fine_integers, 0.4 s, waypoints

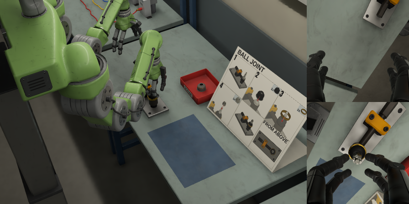R 436 192 109, 0 0 -100, 80 61 0, 30, tips 18 -24 146, 18 22 146, -18 22 147, -18 -22 146. L 442 480 181, 0 0 -100, -91 -42 0, 126, tips 18 74 146, 18 -74 146, -18 -74 147, -18 74 147. Base. Camera -70 -1061 1260, 27 69 -67, 90 -43 -8
43619,19172,10869,-13926,-28107,-46,3046,1809,-2421,14644,1842,2225,14639,-1842,2197,14660,-1842,-2206,14630,44231,47968,18095,-26455,16926,-13,12610,1805,7408,14649,1842,-7428,14647,-1842,-7377,14683,-1842,7382,14663,0,0,0

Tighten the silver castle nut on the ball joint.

44137,19666,10877,-8153,-30273,11,2888,1810,-2300,14678,1842,2215,14590,-1842,2177,14664,-1842,-2222,14618,44234,47979,18084,-26447,16921,-1,12610,1807,7399,14653,1842,-7385,14657,-1842,-7308,14692,-1842,7373,14670,8,-1,1
